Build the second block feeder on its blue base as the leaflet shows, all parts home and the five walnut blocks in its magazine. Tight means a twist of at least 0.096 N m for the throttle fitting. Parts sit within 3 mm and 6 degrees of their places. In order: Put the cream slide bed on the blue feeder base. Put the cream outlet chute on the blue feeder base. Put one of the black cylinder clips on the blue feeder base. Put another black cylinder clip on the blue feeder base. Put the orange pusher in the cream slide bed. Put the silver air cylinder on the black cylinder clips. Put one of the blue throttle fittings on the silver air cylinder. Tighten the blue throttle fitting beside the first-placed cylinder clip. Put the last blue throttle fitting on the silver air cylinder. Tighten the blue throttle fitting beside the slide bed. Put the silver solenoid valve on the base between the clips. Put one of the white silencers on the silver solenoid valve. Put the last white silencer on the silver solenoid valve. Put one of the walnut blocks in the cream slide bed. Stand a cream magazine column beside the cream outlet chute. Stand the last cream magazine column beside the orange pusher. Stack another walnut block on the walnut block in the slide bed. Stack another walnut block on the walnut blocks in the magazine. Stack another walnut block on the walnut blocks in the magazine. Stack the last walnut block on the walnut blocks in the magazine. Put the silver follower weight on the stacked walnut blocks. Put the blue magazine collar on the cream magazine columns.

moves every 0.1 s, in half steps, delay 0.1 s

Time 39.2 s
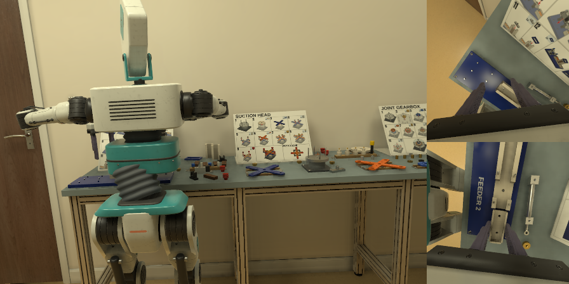C511 R434601613500600499501501600039e508530625 L364580621500600499570500571074e298525586

R498502502
hold
R500500500
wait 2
R500500500
R500500498500502498500
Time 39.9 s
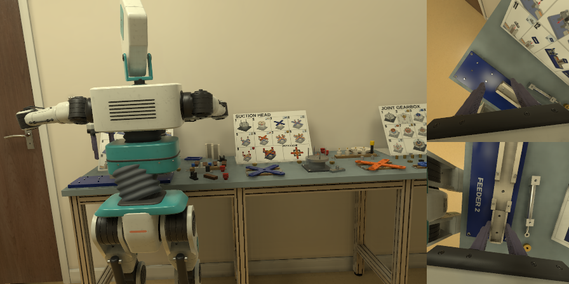C511 R434602613500600500501500600039e508530625 L364580621500600499570500571074e298525586

R500502498
R500506500
R500508500
R500508500
R500508500
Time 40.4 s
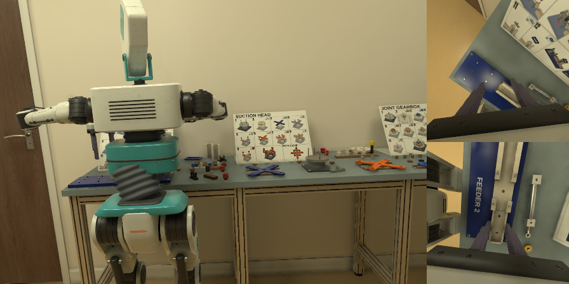C511 R434604613501600500502500600039e507531625 L364580621500600499570500571074e298525586

R500508500
R500508500
R500512500500500500500
R500514500
R500500500
hold
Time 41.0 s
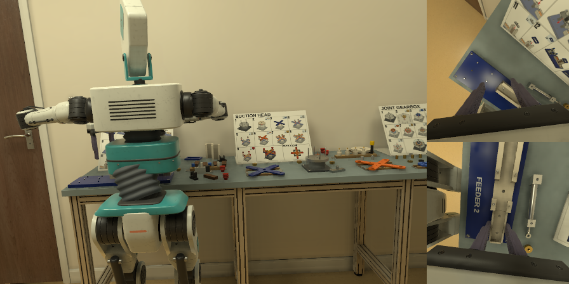C511 R434604613500600500502500600039e507531625 L364580621500600500570500571074e298525586

hold
hold
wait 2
R500500498500500500520
hold
hold
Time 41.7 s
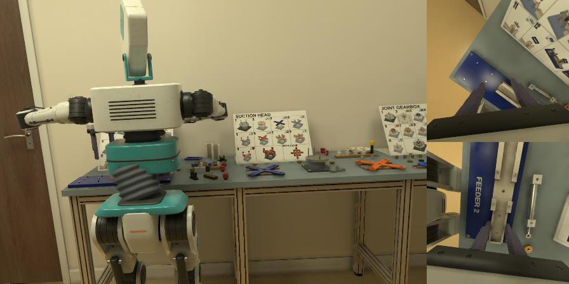C511 R434604613500600500502500600039e507531625 L364580621500600499570500571074e298525586

hold
hold
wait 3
R500470500
R502442502500504500500
R508442504500516500500
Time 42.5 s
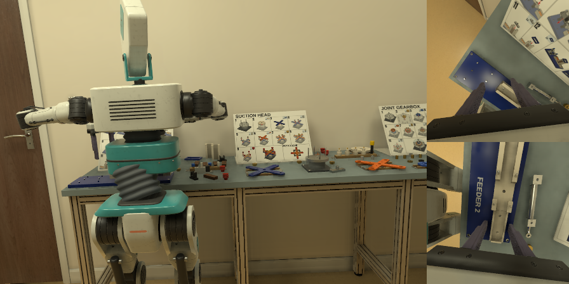C511 R434599613500600500502500600059e508528626 L364580621500600499570500571074e298525586

R512456504500530500500
R516466508500536500500
R518470512498538500500
R526480519498538500500
R535490529500538500500
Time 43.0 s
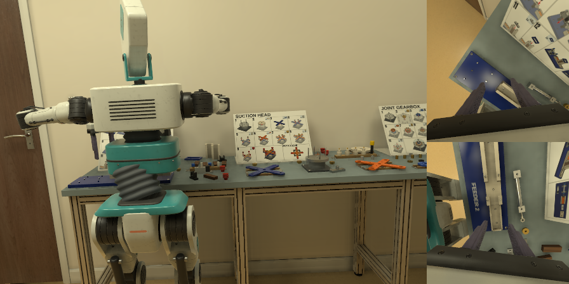C511 R438588615500600500532500595059e514523625 L364580621500600499570500571074e298525586

R539494533500538500500
R539494535500536500468 L502500500500500500462
R539494535500536500500 L514500498
R539494535500538498500 L532500495498502498500
R539494533500538498500 L550500493496504498500
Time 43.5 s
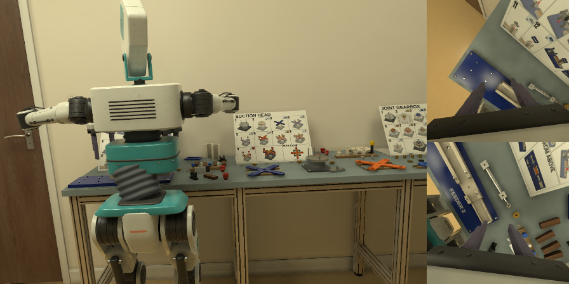C511 R449587624499600500563501577058e525522620 L366580621500600499570500571053e300526589

R539494533500536500500 L560500491496506498500
R541494533500536500500 L564500489498506498500
R539494533500538500500 L566500489498504496500
R539492533500538500500 L566500489496504496500
R539492533500536498500 L566500491496506496500
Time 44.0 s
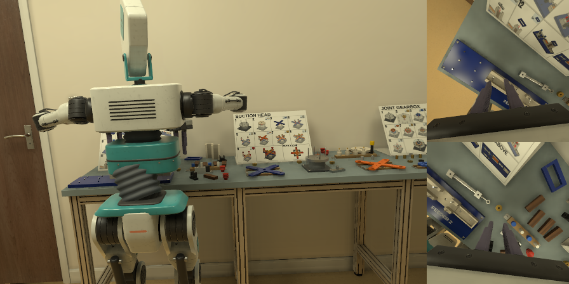C511 R460585633499600499587501550027e533521615 L383580618503600496573501568036e311531605

R539494533502536498500 L568500491496506496500e549502551
R537494535502538500500 L566502489496504496500e547486547
R537494535500538500500 L564500489496504496500
R539494533500536500500 L564500489496506496500
R537496533500536500500 L566500489498506496500
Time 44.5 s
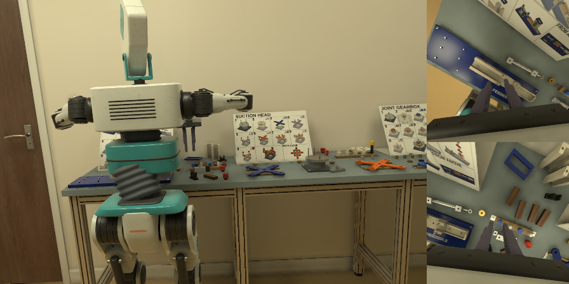C511 R470583643500600500599501516027e539520611 L401580615505600492577501564036e326531618

R535498531500538500500 L566500489498506496500
R533498531500538500500 L566498491496504496500
R535500531502538500500 L564498491496504496500
R535500531502536498500 L564500491498506496500
R535500531500536498500 L564500489498506496500
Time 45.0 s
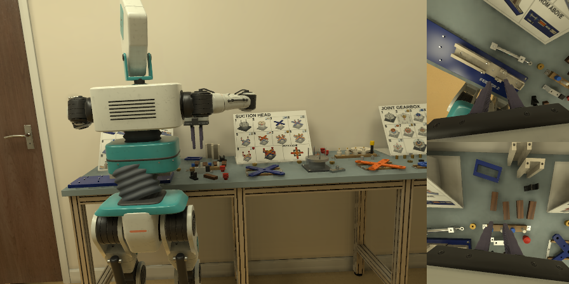C511 R480582651499600500598501479027e541520609 L419580612507599488580502560036e343532627

R533500531500538500500 L564498489496504496500
R533502531500538500500 L566498491496504496500
R535502531500536500500 L564504491498504496500
R535500531502536500500 L562512491498504496500
R533498531502538500500 L562518489496502496500
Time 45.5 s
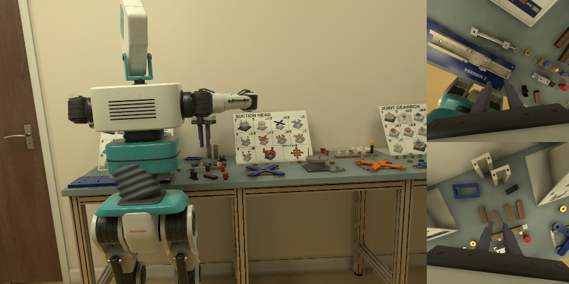C511 R489583660499600500584500446027e543520608 L437580609509598485582501557036e360533630

R533500529500538500500 L562520489496502496500
R533500529500536500500 L562522491498502496500
R533500531502536498500 L562522491498502496500
R533500533502536498500 L560522491496500496500
R533500533500538500500 L562522491496500496500
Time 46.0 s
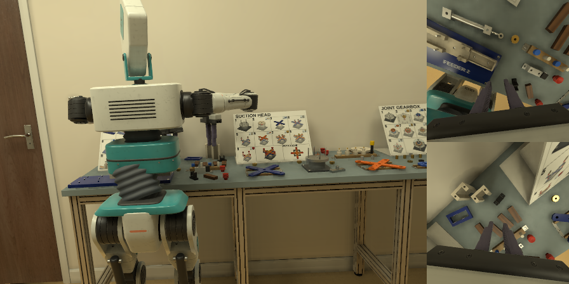C511 R498583669500600500560500420027e542520608 L454586606511598481584501555036e375537630

R535500531500538500500 L562522491498502496500
R535500531502536500500 L560520491498502496500
R533500531502536500500 L550516491
R531500529500536500500 L538512493498500496500
R526500523500528500500 L524508498
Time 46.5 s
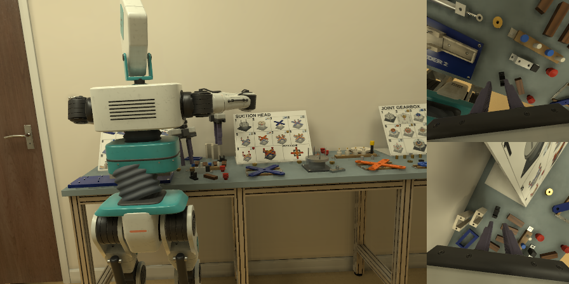C511 R508583677499600500528500404027e540520610 L469591603513597478584501554036e387539627

R518498518502520498500 L512506500
R510498510502510498500
hold
R500502500500500500500
R500500500
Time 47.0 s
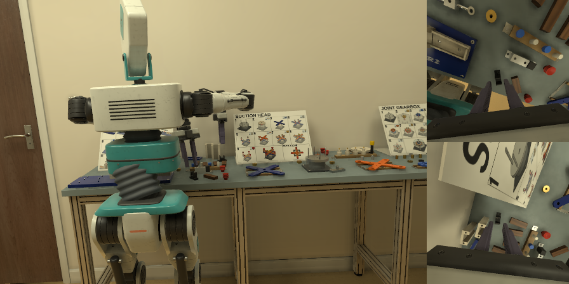C511 R511582681500600500515500401027e539520611 L472592603514596478584500554036e388539627

hold
R500500500
R500504500 L500502500
R498516500 L502508498
R498534498500502500500 L504518496
R496552496 L506526494500502500500
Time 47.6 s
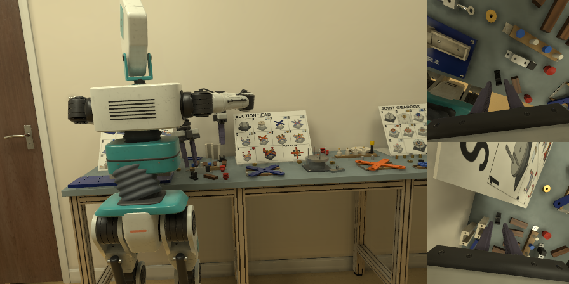C511 R511585681500600500515500401027e539521611 L472594603514596478584500554036e389540626

R498562496 L506532494
R498566498 L506536496
R498566500e496520500 L506534496
R498556500 L504528494
R500540500 L504520496
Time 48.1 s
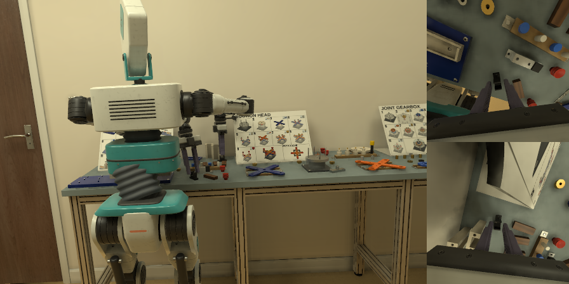C511 R510602680500600500514500401027e538528611 L473603601514596477585501553036e390544625

R502526500 L504514496
R500514500 L502508498
R500506502
hold
R500500500 L500500500
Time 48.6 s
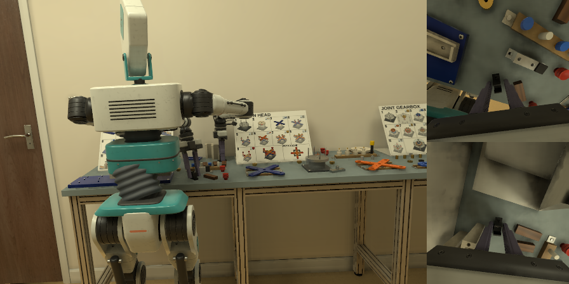C511 R510607680500600500514500401027e537529611 L474605601514596478585500553036e390545624

hold
hold
R500500500500500500472 L498500498500500500464
hold
hold
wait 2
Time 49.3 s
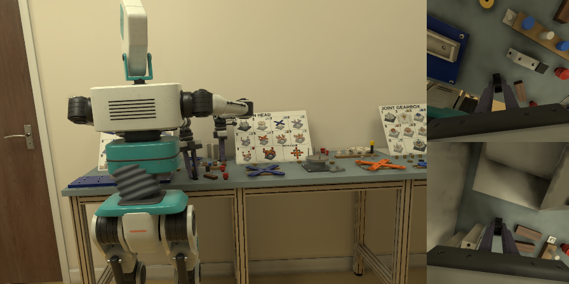C511 R510607680500600500514500401019e537529611 L474605600514596478585500553020e390545624

hold
hold
R500478498 L498476500
R498454498 L498450500
R496434496500498500500 L492428500
R492424488500492500500 L482418502498502500500
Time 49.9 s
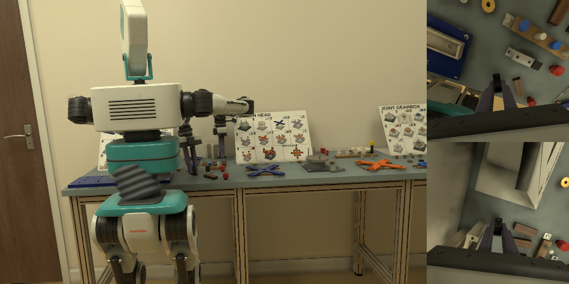C511 R510599680500600501515501401019e539526610 L473595600514596478585500553020e390540626

R484430476500484500500 L448444507498508500500
R475448466498476500500 L416480508500512502500
R467470469498472500500 L400498508500512502500
R463486473498472500500 L398502508498512502500
R459496475500472500500 L398502508498514502500
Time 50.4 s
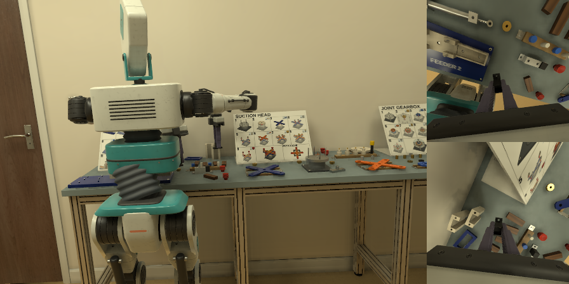C511 R503586672500600501536501407019e542521608 L452588603512596477589500546020e370538630

R458500477500472500500 L398502510500514502500e408510492
R460500479498472500500 L398504508500514502500
R462500479498472500500 L400504506498512502500
R462500477500472500500 L400502508498512502500
R462500477500472502500 L398500508498514502500
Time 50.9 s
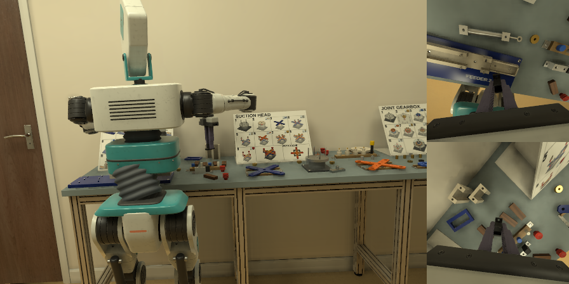C511 R492586666500600501560500420019e541521609 L424588605509596475594500534020e344539625

R460498477500472502500 L396500508500514502500
R460500479498472500500 L396502508500512502500
R462500479498472500500 L398500510500512502500
R464500479500472500500 L400500510498514502500
R462500477500472500500 L400500508498514502500
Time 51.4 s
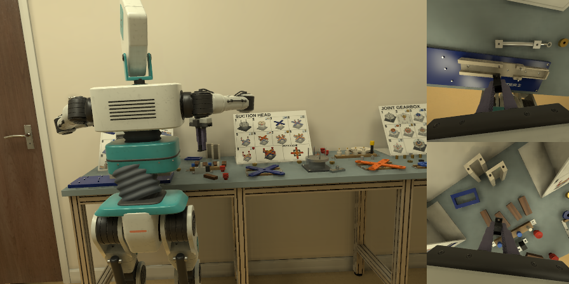C511 R481586660500600501579501439019e538522611 L396588608506596474598500522020e319535611

R462500477500472500500 L398500510500512502500
R462500477500472500500 L398500510500512500500
R462500477498472500500 L398500510500512500500
R462502477498474500500 L398500512500512502500
R460502477500474502500 L398500512500514502500
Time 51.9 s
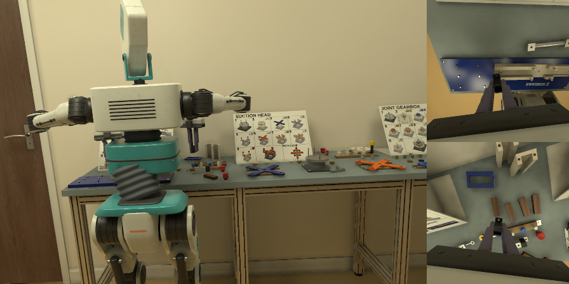C511 R470586653500600500593500462019e534522614 L367588611503596474599500511020e301529590

R462500477500472502500 L398500510500514502500
R462498477500472500500e480492514 L398502508500512502500
R462500477500472500500 L404512508500512502500e479474442
R462500481500472500500e478498512 L418524508500512502500
R468500483500478500500 L452538505
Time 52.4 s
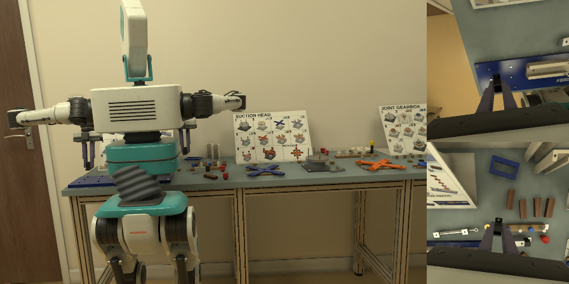C511 R459586647499600500599501489019e529521618 L341591614500596473600500499020e294522573

R478504486500484500500 L484550498
R486498494500488500500 L498538500
R490498496 L502522500
R496500498500498500500
L502502500
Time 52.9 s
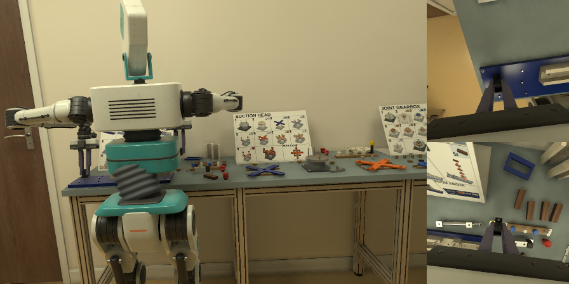C511 R455586645500600500600500498019e526521619 L339599613499596473600501498020e294523573

R500500500
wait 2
L502502500
L502502500502500498500
L502504500
L500506500
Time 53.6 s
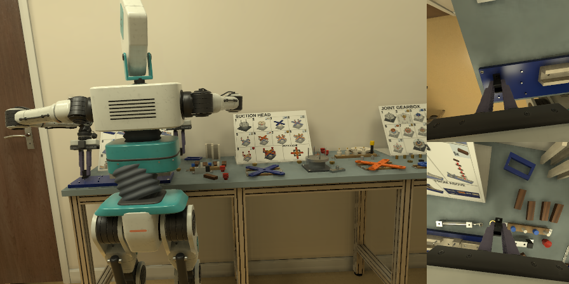C511 R455586645500600500600500498019e526521619 L339599613499597474600500498020e294523572

L500510500
L500510500
L500510500
L500510498
L500512500
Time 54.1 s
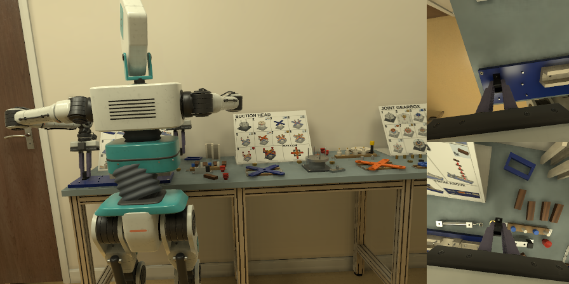C511 R455586645500600500600500498019e526521619 L339601613499597474600500498020e294523573

L502514500
L500500500500500500500
hold
hold
hold
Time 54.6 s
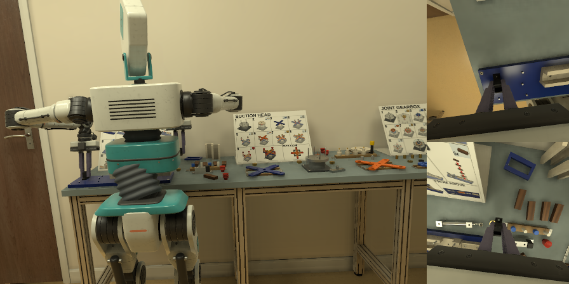C511 R455586645500600500600500498019e526521619 L339601613499597474600500498020e294523573

hold
hold
L500502500500500500525
hold
hold
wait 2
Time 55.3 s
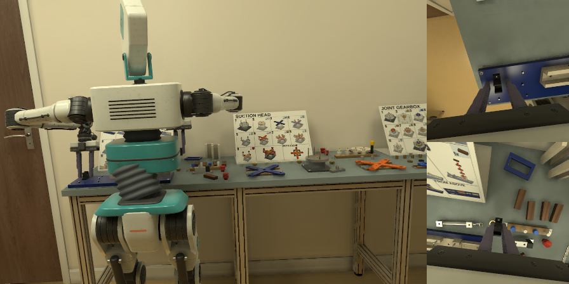C511 R455586645500600500600500498019e526521619 L339602613499596474600500498045e294523573

hold
L500480502
L500460504
L500442506502500500500
L498430506506500500500
L492428504514500500500
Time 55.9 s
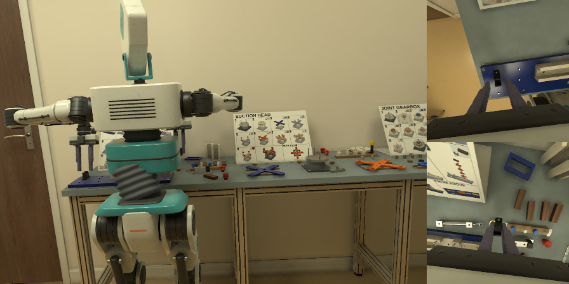C511 R455586645500600500600500498019e526521619 L339589615499597476600500498045e293521571

L486432502522502500500
L482434502524502500500
L484438502524500500500
L488454502518500500500
L492470500512500500500
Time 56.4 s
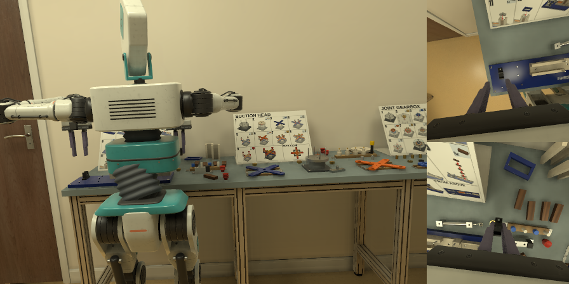C511 R455586645500600500600500498019e526521619 L335572615499600497600500497045e291514556

L496486500
hold
hold
hold
B499500506
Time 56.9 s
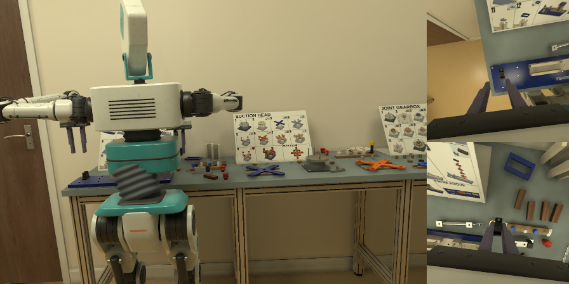C511 R455586645500600500600500498019e526521619 L334571615500600500600500498045e291513554

B498500518
B497500530
L498500498 B495500541
R498500500 B494500551
B493499560
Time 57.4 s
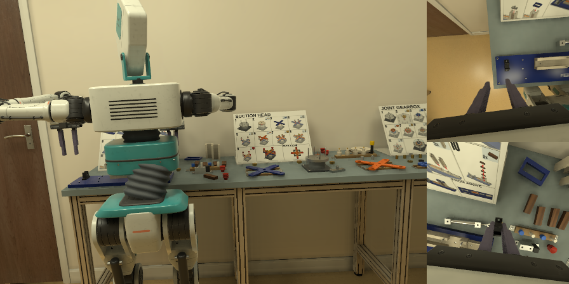C511 R442586645500600500599500511019e515521629 L326571600500600499599500510045e291513535

R498500500 B493499567
L500500498 B492500572
B492500574
B491499575
B492499574
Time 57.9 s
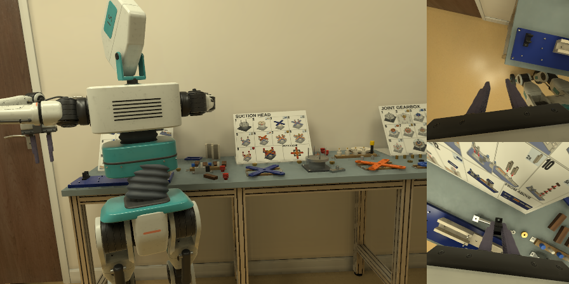C511 R413586641500600500593500538019e487521645 L314571565500600500593500537045e298513492

B492499570
B493500565
B493500558
B495500549
L500500502 B496500538
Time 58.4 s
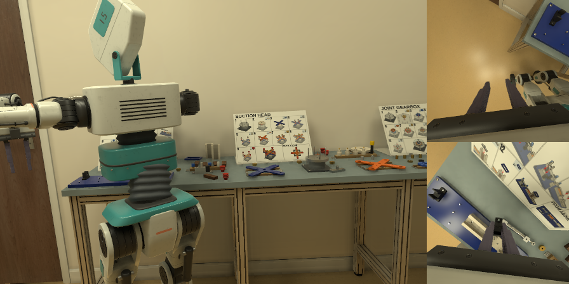C511 R390586630500600500581500559019e461521652 L312571533500600500581500558045e314513459

B497500527
L500500502 B498500515
R502498502 L500500502
R502500502
hold
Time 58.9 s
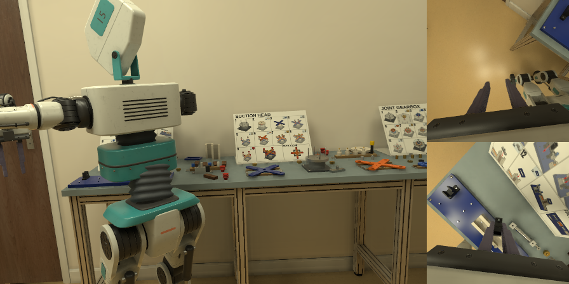C511 R385586627500600500578500563019e456521653 L312571527500600499578500562045e318513452

hold
hold
R492502496500506500500
R480504490500514500500
R470506487500522500500
R464506483500526500500
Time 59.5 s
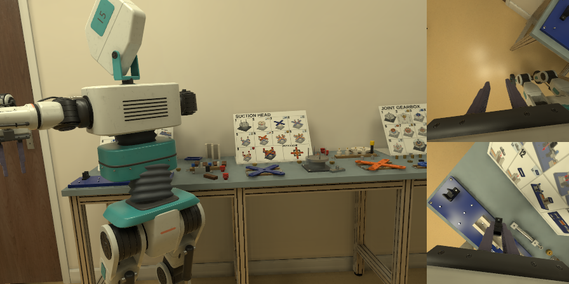C511 R382587626500600500582500557019e451522652 L312571526500600499578500562045e318513452

R462506483500528502500
R462506483500528502500
R462506483500528500500
R460508483500528500500
R460508483500528502500
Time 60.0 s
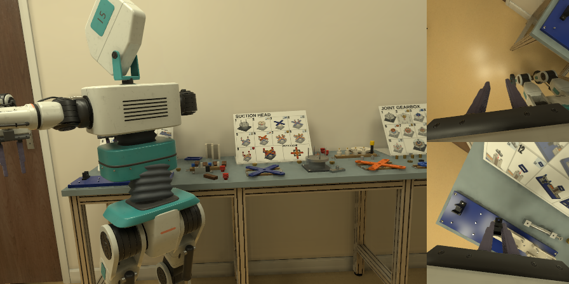C511 R372589621500600500594500533019e440523648 L312571526500600499578500562045e318513452

R462506481500528502500
R462506481500528500500
R462510483500528500500
R464520483500526502500
R468530487500520502500
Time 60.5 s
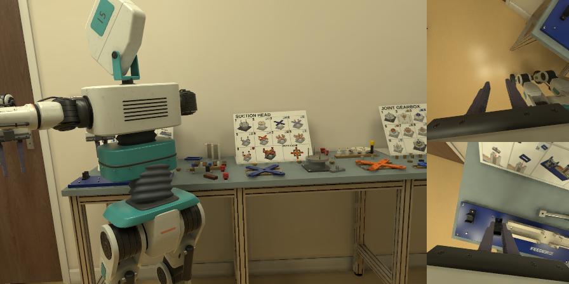C511 R361591616500600500600500506019e430525642 L312571526500600499578500562045e318513452

R482538492500512502500
R494542496
R500532500
R500516500500500500500
R500506500
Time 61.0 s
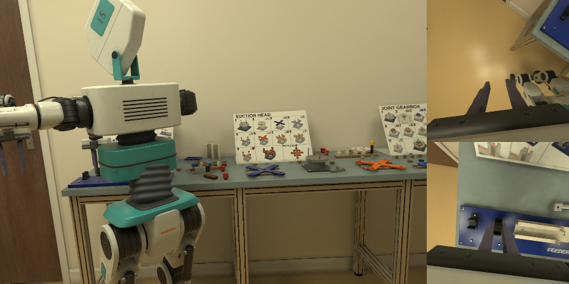C511 R357601614499600500600501498019e428529640 L312571527500600499578500562045e318513452

hold
hold
hold
R500502500
R500504498
R502506498
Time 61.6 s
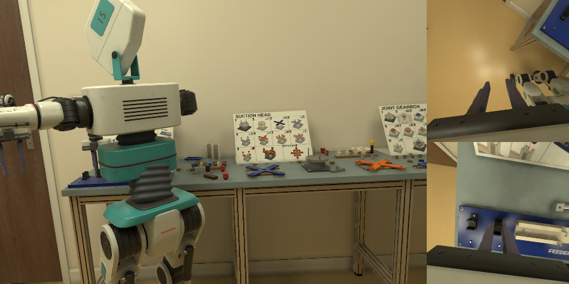C511 R357601614499600500600501498019e428530640 L312571526500600499578500562045e318513452

R502506500
R500508502500500498500
R500512500
R500512500
R500510500
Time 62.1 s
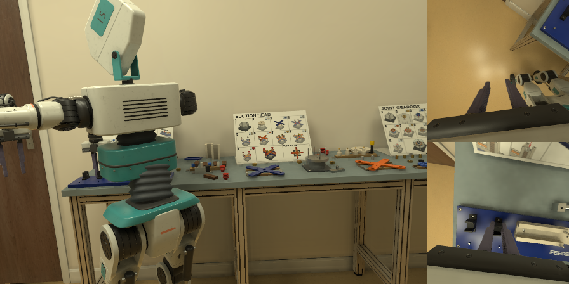C511 R357603614500600500600500498019e428531639 L312571526500600499578500562045e318513452

R500512500
R500516498
hold
R500500500
hold
hold
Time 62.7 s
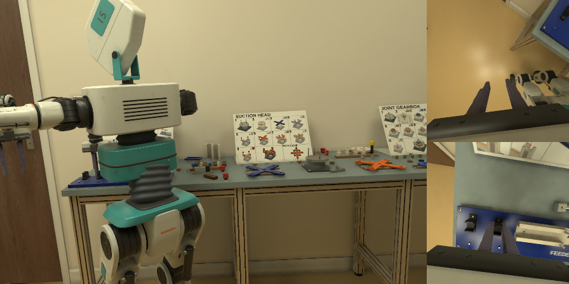C511 R357603614500600500600500498019e428531639 L312571526500600499578500562045e318513452

hold
hold
hold
R500502500500500500524
hold
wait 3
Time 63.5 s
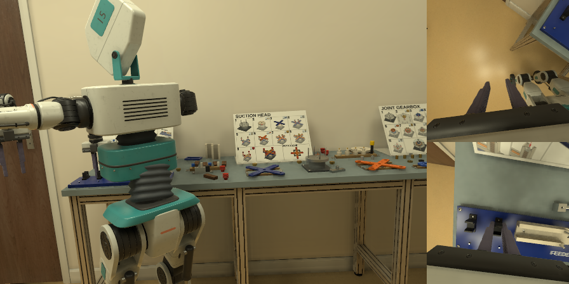C511 R357604614500600500600500498042e428531639 L312571526500600499578500562045e318513452

hold
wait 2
R500478500
R502456500
R510436502500498500500
R520428504
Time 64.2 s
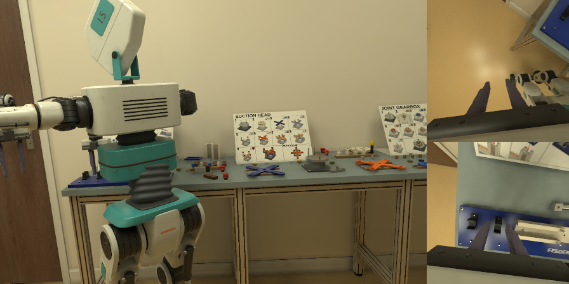C511 R358597614500600500600500499043e429526641 L312571526500600499578500562045e318513452

R540432509500498500500
R558442515500496500500
R566448519500496498500
R568450519500496498500
R568450517500494498500
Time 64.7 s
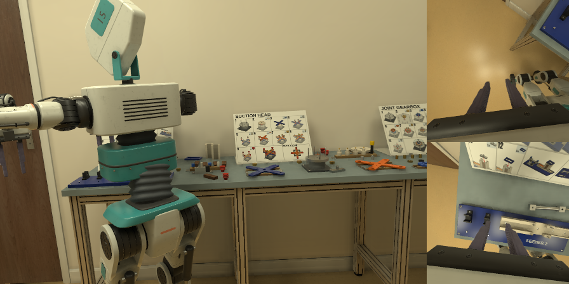C511 R372580618499600501600501502043e442519649 L312571526500600499578500562045e318513452

R564450517
R548462513498498498500
R530476509498498498500
R516490506500498498500
hold
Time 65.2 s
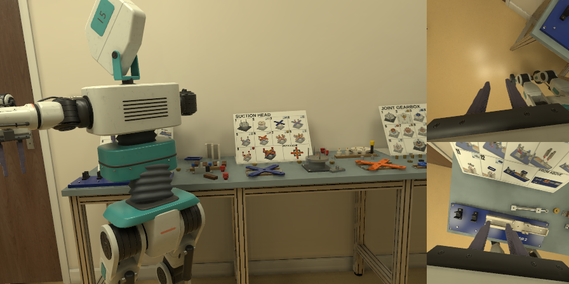C511 R385570621499600500600501505043e452515652 L312571526500600499578500562045e318513452

hold
hold
B496500500
B485500500
B470500500
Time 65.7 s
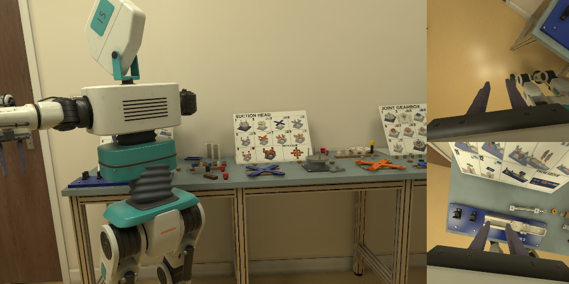C511 R386570621500600500600500505043e454515650 L313571526500600499578500562045e319513450

B456500500
B448500500
B446500500
B450500500
B458500501
